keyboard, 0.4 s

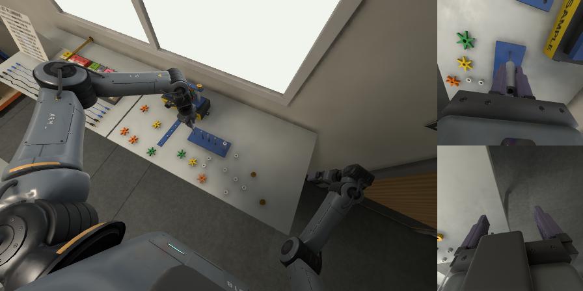R 510 748 90, 0 100 0, 89 0 -46, 94. L -152 695 399, 0 100 0, 45 0 89, 18. Base. Head 28 69. Camera 850, 0 93 36, 100 0 0

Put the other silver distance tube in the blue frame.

L> a1 f23 x4
